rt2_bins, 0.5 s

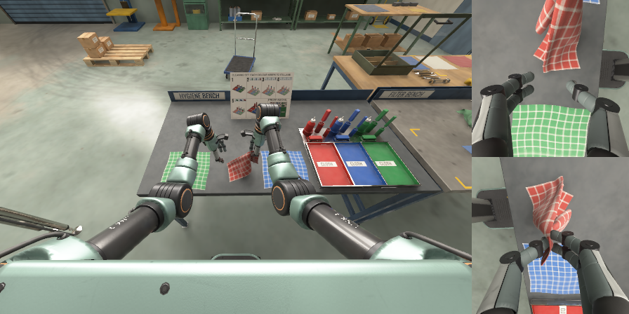R 596 -87 160, -5 13 -99, 100 0 -5, 0, tips 0 -8 144, 12 7 145, -12 7 145. L 609 70 124, 1 -34 -94, -100 0 -1, 51, tips 0 34 146, 12 -33 147, -12 -34 147. Base. Head 0 54. Camera 128 0 772, 59 0 -81, 0 -100 0

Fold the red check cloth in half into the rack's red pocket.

0 128 128 128 128 128 128 255 128 128 128 128 128 128 128 128 128 132 99 84 109 121 128 143 128 128 128 128 128 128 128 128 128 128 128 128 128 128
